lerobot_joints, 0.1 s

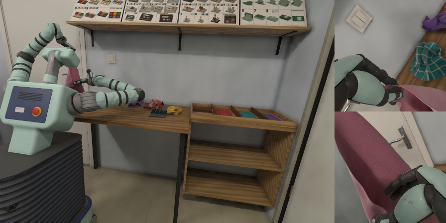R joints 97 69 -44 137 84 -34 121, 418 38 1004, -41 88 -25, 91 42 1, 35, tips 13 16 105, 18 63 106, 3 63 105. L joints 151 62 -56 90 155 -142 109, 480 103 1169, 1 1 -100, -97 25 -1, 0, tips 16 -36 105, 18 -44 106, 4 -33 102. Torso joints 56. Base. Camera -648 -791 1158, 95 14 -27, 16 -99 6
{"right_j1.pos": 97.1, "right_j2.pos": 69.5, "right_j3.pos": -44.2, "right_j4.pos": 137.2, "right_j5.pos": 84.1, "right_j6.pos": -33.7, "right_j7.pos": 120.9, "right_grip.pos": 43, "right_thumb_x.pos": 12.7, "right_thumb_y.pos": 15.8, "right_thumb_z.pos": 104.6, "right_index_x.pos": 17.7, "right_index_y.pos": 62.8, "right_index_z.pos": 105.7, "right_middle_x.pos": 3.2, "right_middle_y.pos": 63.3, "right_middle_z.pos": 104.8, "left_j1.pos": 151.4, "left_j2.pos": 61.7, "left_j3.pos": -56.0, "left_j4.pos": 90.1, "left_j5.pos": 154.8, "left_j6.pos": -141.9, "left_j7.pos": 108.7, "left_grip.pos": 0, "left_thumb_x.pos": 15.6, "left_thumb_y.pos": -36.4, "left_thumb_z.pos": 104.5, "left_index_x.pos": 18.5, "left_index_y.pos": -43.9, "left_index_z.pos": 106.1, "left_middle_x.pos": 3.8, "left_middle_y.pos": -32.9, "left_middle_z.pos": 102.3, "t1.pos": 55.5, "forward.pos": 0.0, "left.pos": 0.0, "turn_left.pos": 0.0}

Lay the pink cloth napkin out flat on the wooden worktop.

{"right_j1.pos": 97.4, "right_j2.pos": 65.9, "right_j3.pos": -44.6, "right_j4.pos": 137.9, "right_j5.pos": 78.4, "right_j6.pos": -36.8, "right_j7.pos": 127.1, "right_grip.pos": 44, "right_thumb_x.pos": 12.9, "right_thumb_y.pos": 15.8, "right_thumb_z.pos": 104.6, "right_index_x.pos": 17.7, "right_index_y.pos": 62.7, "right_index_z.pos": 105.7, "right_middle_x.pos": 3.2, "right_middle_y.pos": 63.2, "right_middle_z.pos": 104.9, "left_j1.pos": 151.4, "left_j2.pos": 61.7, "left_j3.pos": -56.0, "left_j4.pos": 90.1, "left_j5.pos": 154.8, "left_j6.pos": -141.9, "left_j7.pos": 108.7, "left_grip.pos": 0, "left_thumb_x.pos": 15.4, "left_thumb_y.pos": -56.5, "left_thumb_z.pos": 95.2, "left_index_x.pos": 15.3, "left_index_y.pos": -25.5, "left_index_z.pos": 97.6, "left_middle_x.pos": 4.1, "left_middle_y.pos": -30.6, "left_middle_z.pos": 101.3, "t1.pos": 55.5, "forward.pos": 0.0, "left.pos": 0.2, "turn_left.pos": 0.0}
